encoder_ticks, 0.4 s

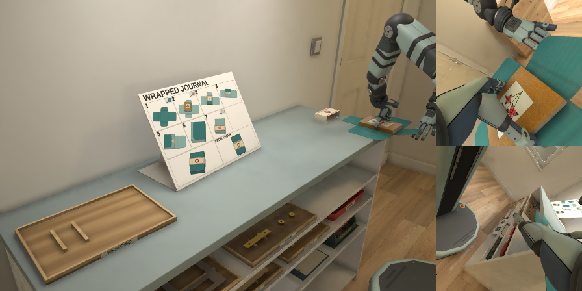R joints 135 40 -15 138 -15 -9 -128, 260 -214 827, 0 1 -100, 0 100 1, 24, tips 47 87 62, 22 118 85, 4 129 86, -15 121 82. L joints 126 -11 26 102 -19 -7 -61, 407 -96 876, 1 -1 -100, -3 100 -1, 81, tips 13 17 99, 18 -96 101, 4 -96 102, -11 -96 99. Torso joints 710. Base. Camera -174 1372 1397, 68 -61 -40, -67 -75 0
3583,2502,1872,3623,1879,1945,595,24,47,87,62,22,118,85,4,129,86,-15,121,82,3483,1922,2348,3214,1834,1968,1353,81,13,17,99,18,-96,101,4,-96,102,-11,-96,99,710,0,0,2048

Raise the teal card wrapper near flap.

3633,2484,1855,3646,1886,1936,614,24,47,87,63,23,120,81,4,128,86,-16,122,81,3481,1919,2348,3212,1836,1968,1354,81,13,-4,104,17,-82,106,3,-90,103,-10,-91,101,710,0,0,2048
